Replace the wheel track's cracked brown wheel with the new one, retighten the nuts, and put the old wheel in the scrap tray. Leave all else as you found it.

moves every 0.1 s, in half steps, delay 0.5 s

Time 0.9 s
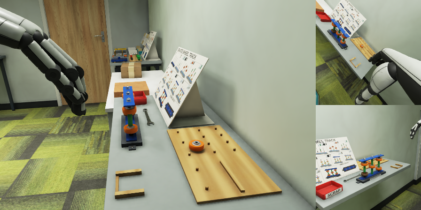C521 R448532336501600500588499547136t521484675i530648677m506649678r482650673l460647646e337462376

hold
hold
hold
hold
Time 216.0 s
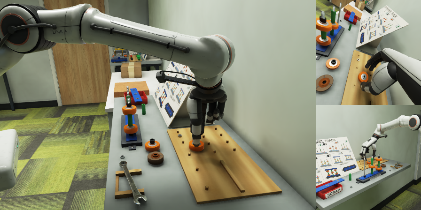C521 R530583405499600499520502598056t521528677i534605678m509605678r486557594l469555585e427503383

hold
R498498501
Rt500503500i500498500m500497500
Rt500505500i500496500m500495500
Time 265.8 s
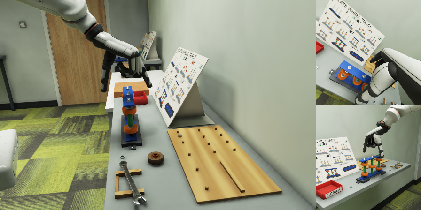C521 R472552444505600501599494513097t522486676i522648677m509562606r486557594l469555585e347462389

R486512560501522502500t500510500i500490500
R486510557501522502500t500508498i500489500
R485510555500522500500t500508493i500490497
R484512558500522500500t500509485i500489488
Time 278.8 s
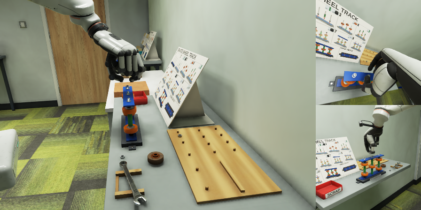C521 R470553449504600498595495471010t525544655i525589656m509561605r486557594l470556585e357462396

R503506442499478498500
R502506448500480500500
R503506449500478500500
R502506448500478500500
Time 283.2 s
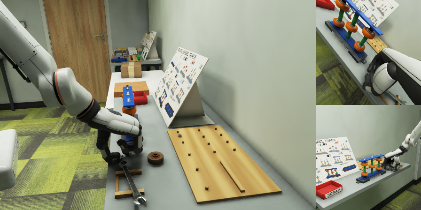C521 R473597395504600502587495549000t525550655i526581657m509561605r486557594l470556585e371464388

Rm500499495r500500496l501500496
Rt501505498i501495498r500500496l501501496
Rm500500495r500500496l501501496
Rm500500495r500500496
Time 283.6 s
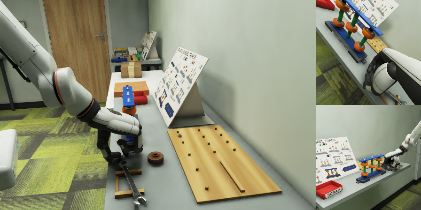C521 R473597395504600502587495549000t525551656i526579658m509561605r486557594l470556585e371464388

Rm500500496r500501496l500501497
R499496498m500500496r500501496l500501497
R499486498
R500478500m500501497r500501497l500501498
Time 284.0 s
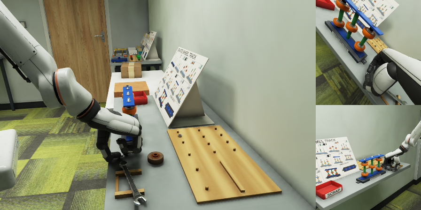C521 R473597395504600502587495549000t525551655i526579657m509561600r486557589l470557580e371464388

R500474500
R500464500m500502498r500502498
R500446500
R500424500
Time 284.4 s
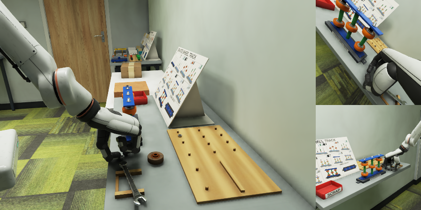C521 R473597395504600502587495549000t525551655i526579657m509561595r486558584l469558576e371464388

R500402500500500500500
R500386503
R502376506
R501388524500504503500
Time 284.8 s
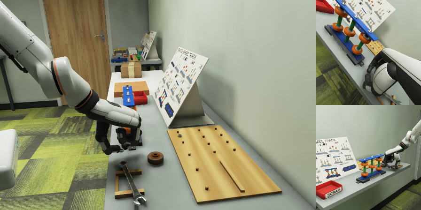C521 R473588395504600502587495549000t525551655i526579657m509563592r486559582l469559574e364463390

R502406554500508503500
R501436583501510502500
R502466600500512500500
R501488608500514500500
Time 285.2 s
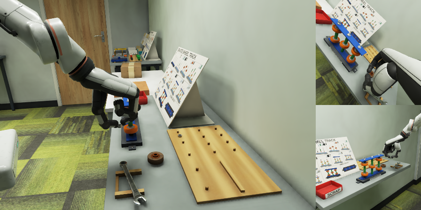C521 R473568396505600502587494548000t525551655i526579657m509563591r486560582l469559574e353462392

R501496608500514500500
R501498606502514499500
R501506596502512499500
R500514581502510499500
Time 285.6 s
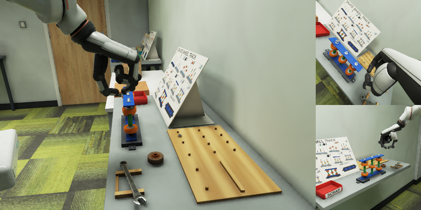C521 R473550410505600502590495542000t525551655i526579657m509563591r486560582l469559574e343462393

R498532550502506499500
R498542520
R498532504504502499500
hold
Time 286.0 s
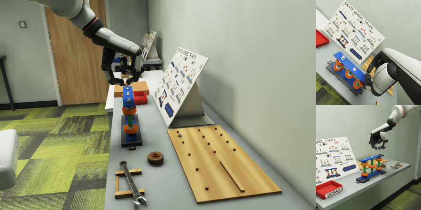C521 R473549433504600501594496532000t525551655i526579657m509563591r486560582l469559574e344462390

hold
hold
hold
hold
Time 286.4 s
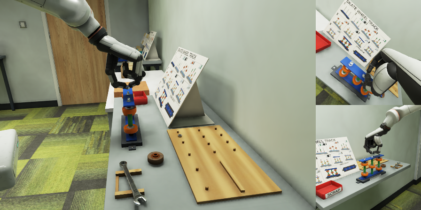C521 R473557443505600501596495528000t525551655i526579657m509563591r486560582l469559574e349462391

hold
R500500497
hold
hold
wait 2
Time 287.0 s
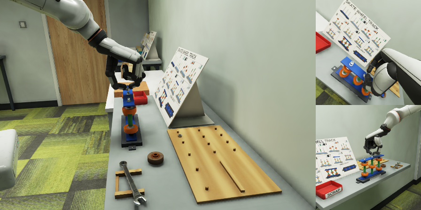C521 R473557443505600502596495528000t525551655i526579657m509563591r486560582l469559574e349462391

R498502501
R498504501
R499504498
R499504498
R499504498
R500506500
R500504500500502500500
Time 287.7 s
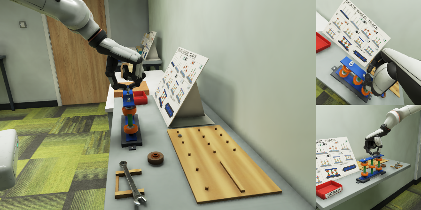C521 R473557443505600502596495528000t525551655i526579657m509563591r486560582l469559574e349462391

R499502498498514501500
R497502500497528500500
R497502500499536498500
R497502500500542500500
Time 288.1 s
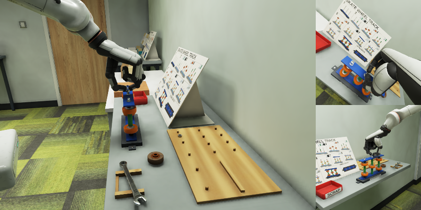C521 R473558443505600502596495528000t525551655i526579657m509563591r486560582l469559574e350462391

R499500498498548501500
R499500498497552500500
R499500498499552498500
R500500500497550500500
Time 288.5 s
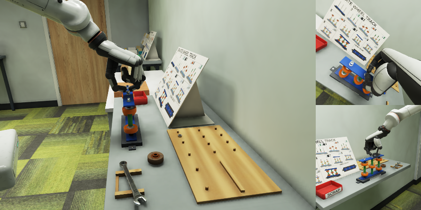C521 R473559442505600501598495517000t525551655i526579657m509563591r486560582l469559574e350462391

R500500500497546500500
R500500500497528500500
hold
hold
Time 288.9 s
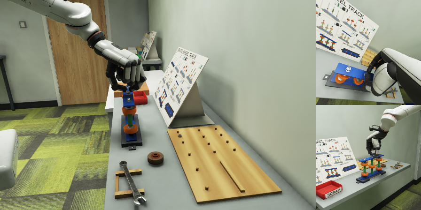C521 R473559442505600499597495477000t524551655i526579657m509563591r486560582l469559574e355462394

Rt501503499i500498499
Rt500501500i500499500
R500498500501500502500t500499500i500501500
Rt500498500i500502500
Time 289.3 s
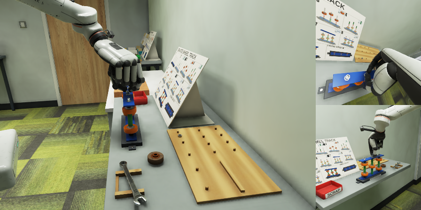C521 R472559442506600498588494452000t524551655i526578657m509563591r486560582l469559574e359462397

Rt500497500i500503500
Rt500495500i499507500m500499504r500499503l500499502
Rt501494500i499509500m500499508r500500505
Rt501497499m500500509r500499505l501497505
Rm500500508l501499504
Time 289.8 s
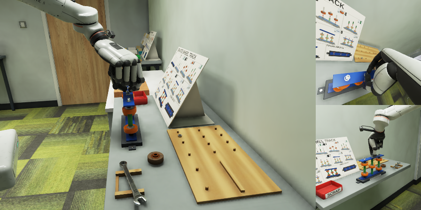C521 R473559442505600498588495452000t524550655i526579657m509563591r486560582l469559574e360462397

Rm500500506r499500503
Rm499500503r499500503l500500502
Rm499500502r500500503l500500502
Rm500500501r500500503l500500502
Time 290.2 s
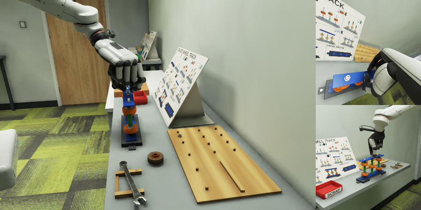C521 R473559442505600498588495452007t524545655i525586657m509562596r486559585l469558576e360462397

Rr500500503l501500502
R500492497r500499502l501500502
R500474500
R502462499500498500500r500499501l500499501
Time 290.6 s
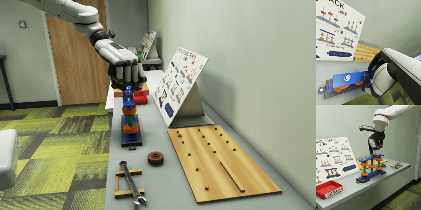C521 R473559442505600498588495452010t525544654i525589657m509562604r486559589l469556580e360462397

R512468493500492500500
R529484485500482500500
R548506477500470500500
R562522472501460502500
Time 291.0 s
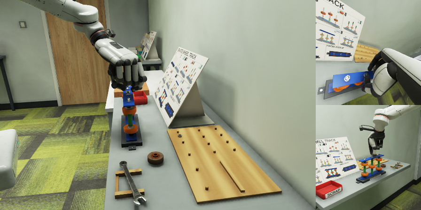C521 R473557442505600498588495452010t525544654i525589657m509562605r486558593l470556584e359462397

R569530469503456500500
R572528469503454498500
R568526470502456496500
R557522473502464496500
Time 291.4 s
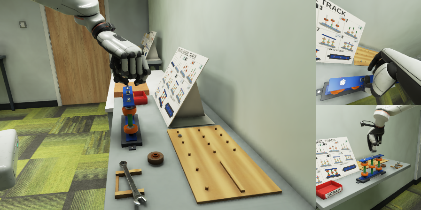C521 R477553440505600498592495461010t525544654i525589657m509562605r486557594l469555584e358462396

R550518476502470496500
R547516476503472498500
R546518477503474498500
R547524479503472498500
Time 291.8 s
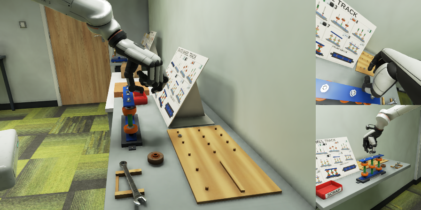C521 R493559434503600499600497495010t525544654i525589657m509562605r486557594l469555584e365463397

R545530480503472498500
R547536479503472498500
R545540480503472498500
R539560482503474498500
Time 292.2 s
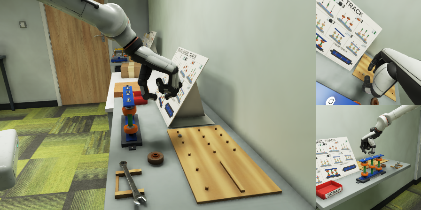C521 R504563430503600500598497518010t525544654i525589657m509562605r486557594l469555584e374465397

R532582485503478498500
R518580491502488499500
R505560496
R497530500
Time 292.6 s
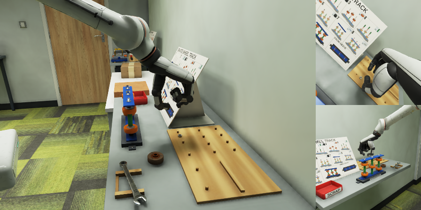C521 R514571425504600501592496539010t525544654i525589657m509562605r486557594l469555584e387469396

R497508500
R498498501
hold
hold
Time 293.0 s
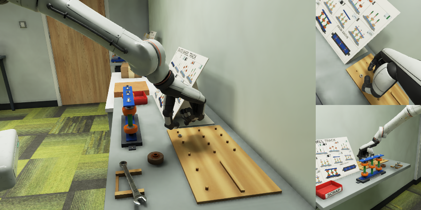C521 R520586423503600502586496551010t525544654i525589657m509562605r486557594l469555584e400476395

hold
hold
hold
hold
R498498501
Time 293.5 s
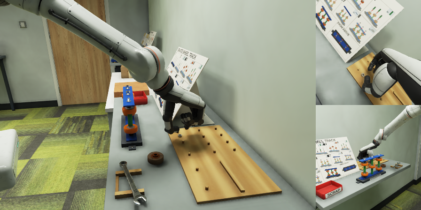C521 R520589423504600502586495551010t525544654i525589657m509562605r486557594l469555584e402477395

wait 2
R497498500
hold
R497506502502498499500
R495522507
R492530506500498500500
R494526505
R497514500
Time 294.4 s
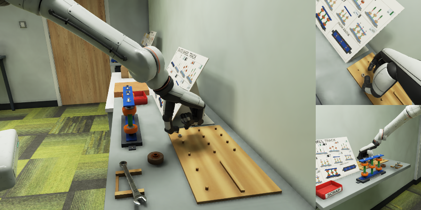C521 R520589423504600502586495551010t525544654i525589657m509562605r486557594l469555584e402477395

R499504498
hold
hold
Rt499505500i500494499
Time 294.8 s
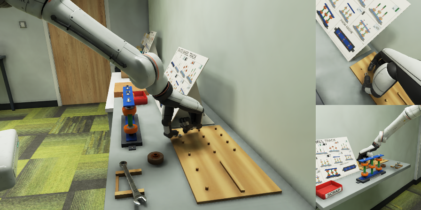C521 R519595424504600503585495552010t525544654i525589657m509562605r486557594l469555584e404478395

hold
Rt500504500i501494499
Rt500502500i500495500
Rt500502500i500495500
Rt500503500i500495500
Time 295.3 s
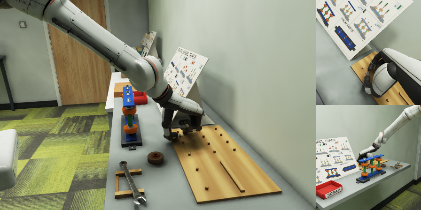C521 R520595424504600503585495552010t525544654i525589657m509562605r486557594l469555584e404478395

Rt500504500i500495500
Rt500499500i500499500
Rt501501499i501498499m500500499r500500499l501500499
Rt501503498i501497498m500499495r500500496l501501496
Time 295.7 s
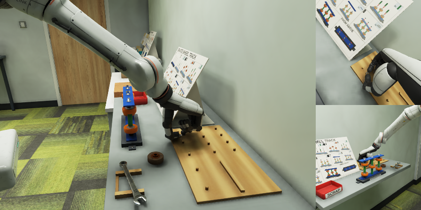C521 R520595424504600503585495552000t524550654i526581657m509562605r486557594l469555584e404478395

hold
Rt500504498i500496498m500500495r500500496l501501496
Rm500500495r500500496l501501497
Rr500501496l501501497
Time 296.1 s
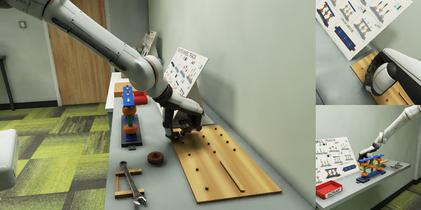C521 R520595424504600503585495552000t524551655i526579657m509562605r486557594l469555584e404478395

Rm500500496r500501496l500501497
R497494500m500501496r500501496l500501497
R497486500
R500480500m500501497r499502498l500501498
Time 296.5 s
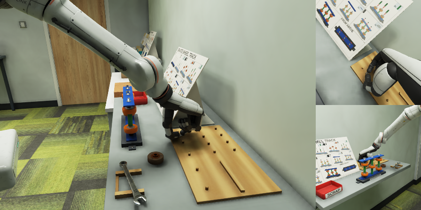C521 R520595424504600503585495552000t524551654i526578657m509562599r486557589l470556579e404478395

R500476500
R497468500
R497452500
R490432500500502500500
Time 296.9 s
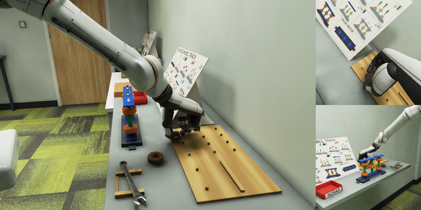C521 R519595424504600503585495552000t524551654i526578657m509562593r486558584l470558575e404478395

R477412500500504500500
R454406500500508500500
R430414499498512501500
R409426497498514501500
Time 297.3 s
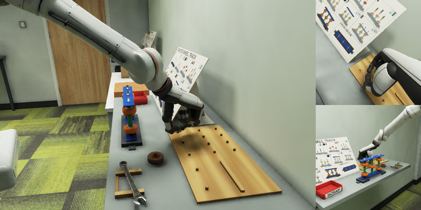C521 R519589424504600503585495552000t524551654i526578657m509563591r485560582l469559574e401477395

R396440500498516501500
R392450501500518503500
R398456499498516504500
R412462498498514504500
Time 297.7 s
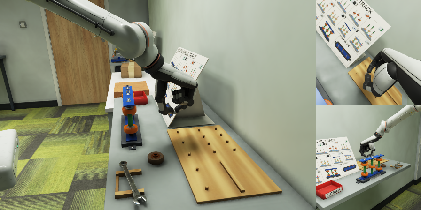C521 R512570424505600503588494548000t524551654i526578657m509563591r485560582l469559574e390470395

R430472499498512504500
R452492500498508504500
R473518501
R487526500
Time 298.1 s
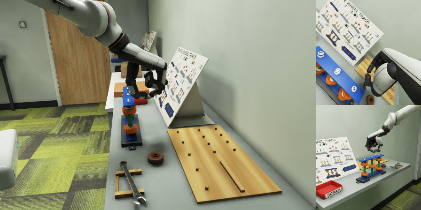C521 R490558424507600503593493536000t524551654i526578657m509563591r485560582l469559574e364463393

R497514500t501504499i500497499r500501499
Rt501503499i500498499m500500502r500500501l501499501
Rm500500503r500499502l501499502
Rm500500504r500499503l501499503
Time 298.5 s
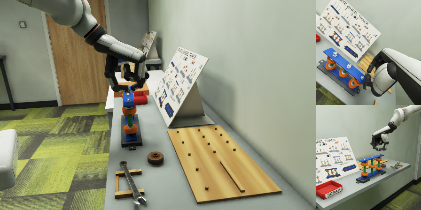C521 R477554424507600501596493528000t524551654i526578657m509563591r485560582l469559574e346462391

hold
hold
hold
hold
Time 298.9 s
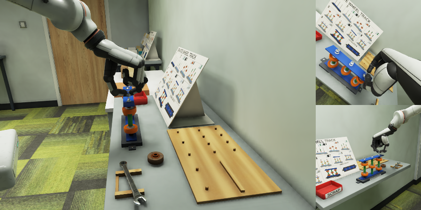C521 R476557424505600501596495528000t524551655i526579657m509563593r486559583l470558575e346462391

hold
R499500498
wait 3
R500500500
R500504500
hold
R499504498
R499506498
R499506498
